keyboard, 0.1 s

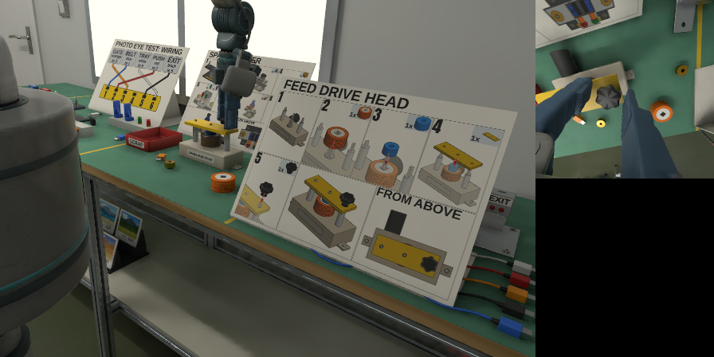R -79 244 976, 0 100 0, 38 0 -92, 50. Base. Camera 364, 2 37 93, 100 -6 0

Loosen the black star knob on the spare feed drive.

> a2 s1 e4
